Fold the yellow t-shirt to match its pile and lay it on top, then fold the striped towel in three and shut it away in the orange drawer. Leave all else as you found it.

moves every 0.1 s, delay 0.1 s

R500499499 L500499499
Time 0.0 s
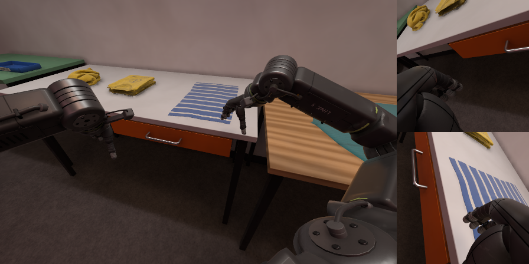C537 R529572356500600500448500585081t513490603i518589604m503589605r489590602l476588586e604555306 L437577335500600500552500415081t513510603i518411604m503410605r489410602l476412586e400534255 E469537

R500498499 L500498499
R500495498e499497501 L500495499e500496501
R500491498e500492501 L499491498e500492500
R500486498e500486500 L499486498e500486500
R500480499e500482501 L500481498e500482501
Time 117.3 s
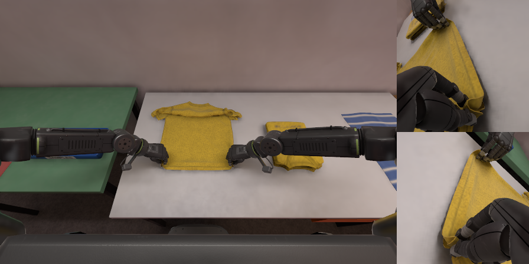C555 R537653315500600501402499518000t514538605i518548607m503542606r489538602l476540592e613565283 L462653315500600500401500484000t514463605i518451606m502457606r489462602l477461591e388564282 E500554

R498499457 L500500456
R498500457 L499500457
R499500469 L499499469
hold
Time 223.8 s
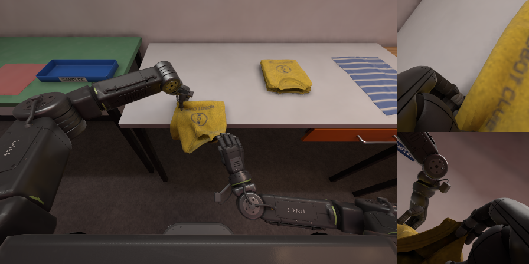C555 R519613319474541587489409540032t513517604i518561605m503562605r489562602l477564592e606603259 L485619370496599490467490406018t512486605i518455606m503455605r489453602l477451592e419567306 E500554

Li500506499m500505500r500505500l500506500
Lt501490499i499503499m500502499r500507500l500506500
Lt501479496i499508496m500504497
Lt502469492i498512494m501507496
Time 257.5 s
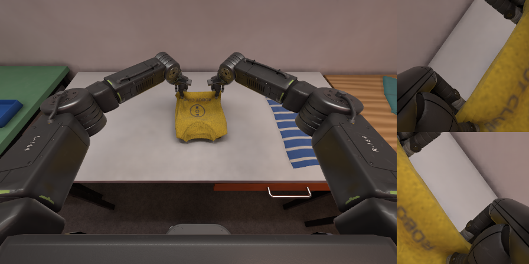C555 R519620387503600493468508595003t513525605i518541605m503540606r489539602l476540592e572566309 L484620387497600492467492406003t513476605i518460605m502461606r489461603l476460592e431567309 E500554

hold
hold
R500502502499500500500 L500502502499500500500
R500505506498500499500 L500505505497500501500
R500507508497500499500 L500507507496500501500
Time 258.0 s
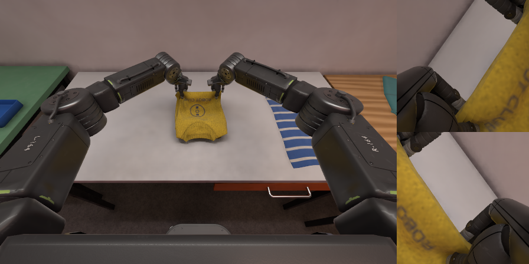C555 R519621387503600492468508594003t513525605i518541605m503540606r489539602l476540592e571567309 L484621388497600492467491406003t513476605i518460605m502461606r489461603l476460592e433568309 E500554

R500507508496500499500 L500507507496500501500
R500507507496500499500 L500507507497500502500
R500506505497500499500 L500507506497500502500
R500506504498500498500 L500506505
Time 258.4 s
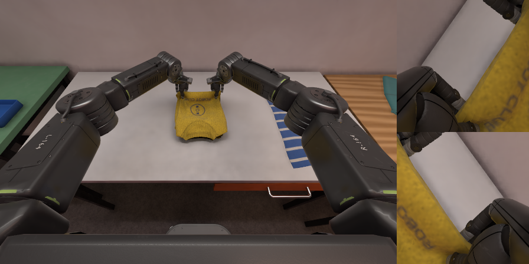C555 R519623390504599487468514594003t513525605i518541605m503540606r489539602l476540592e564567310 L484624390495599487467486407003t513476605i518460605m502461606r489461603l476460592e441568310 E500554

R500505504498500498500 L500506503498500501500
R500505503498500499500 L500505503498500501500
R500505502498500499500 L500505502498500501500
hold
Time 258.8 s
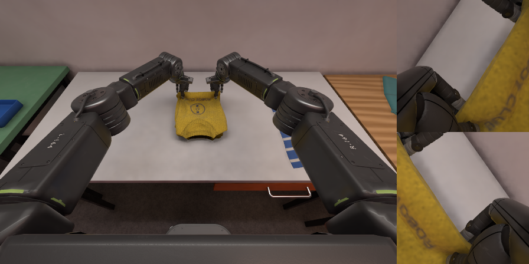C555 R519626392505599484469517593003t513525605i518541605m503540606r489539602l476540592e558568311 L484626392494598483467482407003t513476605i518460605m502461606r489461603l476460592e448568311 E500554

R500501499
hold
hold
hold
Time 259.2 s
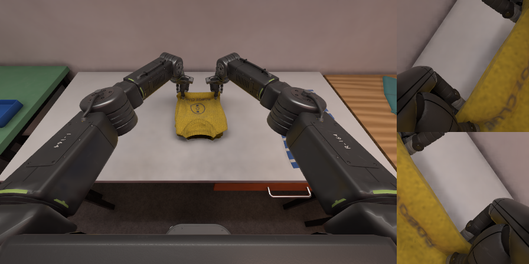C555 R519627393506598483469518593003t513525605i518541605m503540606r489539602l476540592e556568311 L484627393494598483467482407003t513476605i518460605m502461606r489461603l476460592e450568311 E500554

hold
hold
R500498497 L499499496
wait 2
R501499497
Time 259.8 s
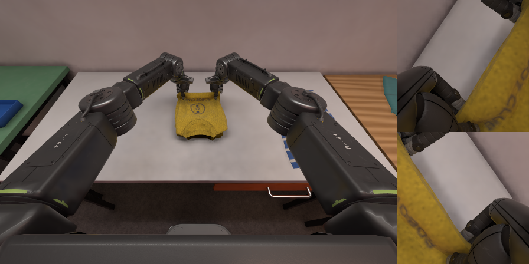C555 R519626393506598484469518593003t513525605i518541605m503540606r489539602l476540592e556568311 L484627393494598483467482407003t513476605i518460605m502461606r489461603l476460592e449568311 E500554

hold
hold
hold
Rt502529488i497485492m502492495r500501500l500501500 Lt502472489i498514493m502507496r500499500l500499500
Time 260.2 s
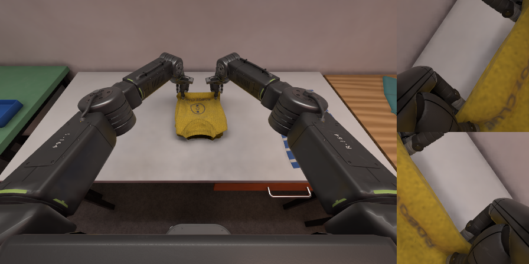C555 R519626392506598484469518593003t513525605i518541605m503540606r489539602l476540592e557568311 L484627393494598483467482407003t513476605i518460605m502461606r489461603l476460592e449568311 E500554

Rt501516495i499498499m500504500r499510502l497509502 Lt501485495i499500499m501496499r499489502l497492502
Rt500494500i500522503m500519501r498525502l499521503 Lt500506500i500479502m500478501r498475502l498477502
Rt499481500i500527501m500531501r500531500l501530500 Lt500518500i500471501m500471501r499469500l500470500
Rt499476500i499530498m502526499r501521499l503524498 Lt499523500i500475499m501472499r501477498
Rt499483499i499517497r502510499 Lt499516500i500482498m502484498r502488498l501487498
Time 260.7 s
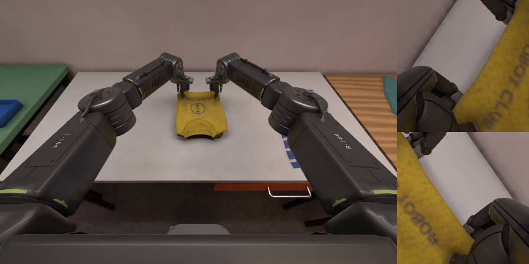C555 R519626392506598483469518593034t513516605i519562607m502563607r488565604l475564594e557568311 L484627393493598483467482407034t513484605i518438607m502438607r487435604l474435594e449568311 E500554

Rt500494499i499507498m501506498r501506499l501507498 Lt500506500i500492499r502495499l502493498
Rt500499500l500506498 Lt500501500i500497500
Rl500505499
hold
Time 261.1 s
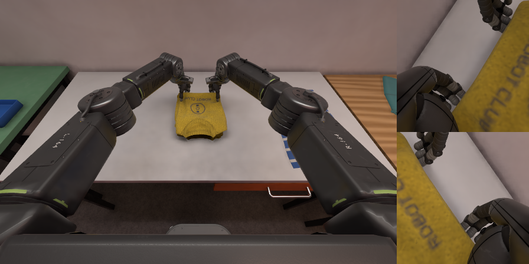C555 R519626392506598483469518593055t512505604i517574605m503573605r489573602l478571593e557568311 L484627393493598483467482407056t513495605i518426605m504427605r490427603l477426592e449568311 E500554

Rl499504499
hold
hold
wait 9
R500496501502500501500 L500496500503500499500
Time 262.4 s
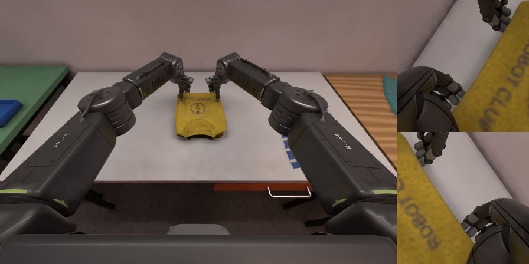C555 R519626392506598483469518593055t512505605i517574605m503573605r489574602l477575592e557568311 L484627393493598483467482407055t513495605i518427605m504427605r490427603l477426592e449568311 E500554

R500494504505500502500 L500494503505500498500
R501491505507500503500 L499492505507500497500
R501491504508500503500 L500491504507500497500
R500490503507500502500 L499490503507500497500
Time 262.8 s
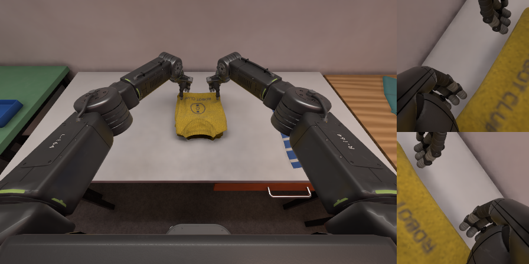C555 R519624395503599490468510594055t512505605i517574605m503573605r489574602l477576592e560568311 L484625395496599490467489406055t513495605i518427605m504427605r490427603l477426592e445568310 E500554

R500489502507500502500e509496500 L500489502507500498500
R500488501506499502500 L499489501506500498500
R501488501506499502500 L500488500506501498500
R501488500505499502500 L500488500505501498500
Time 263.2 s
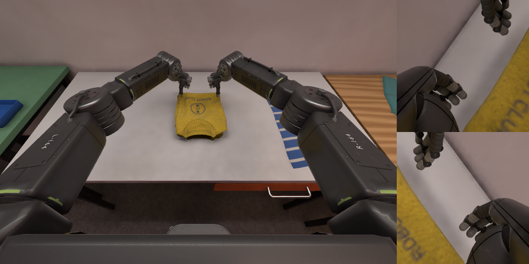C555 R519621396501600498467502595055t512505605i517574605m503573605r489574602l477575592e564567311 L484622396498600497467497406055t513495605i518427605m504427605r490427603l477426592e440568310 E500554

R501488500505500502500 L500486501505501498500e492495499
R500486500506500502500 L499486501505501498500e492494500
R500485500506499502500 L499485500506501497500
R500484499506499502500 L500485499506501497500
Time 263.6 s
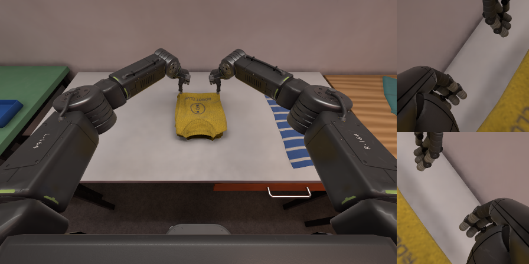C555 R519616397499600505467495594055t512505605i517574605m503573605r489574602l477576592e568566310 L484617398501600504465504406055t513495605i518427605m504427605r490427603l477426592e436566310 E500554

R500485499505499502500 L500485498505500498500
R500489498 L500489498503500499500
L500493498
L500497498
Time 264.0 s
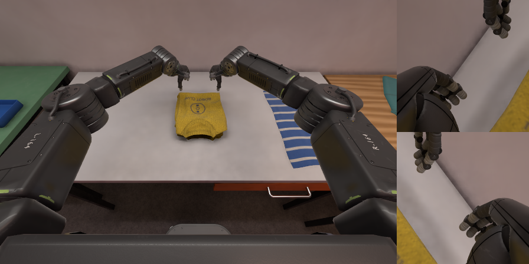C555 R519612398497600509466490594055t512505605i517574605m503573605r489574602l477576592e571565310 L484613398503600509465509407055t513495605i518427605m504427605r490427603l477426592e433565310 E500554

hold
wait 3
L500500499
L500500500
R500499499
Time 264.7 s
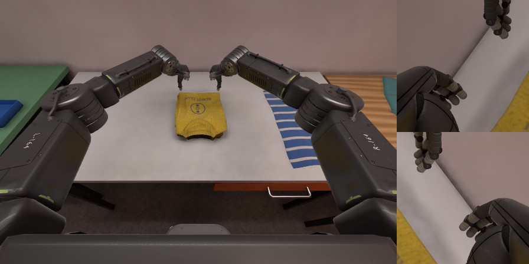C555 R519612397497600509466490594055t512505605i517574605m503573605r489574602l477575592e571565310 L484613398503600509465509407055t513495605i518427605m504427605r490427603l477426592e433565310 E500554

hold
hold
hold
R510490491502501501500t500505500i500494500m500495500r500495500l500495500 L490489490502499499500t500495500i500505500m500505500r500504500l500503500
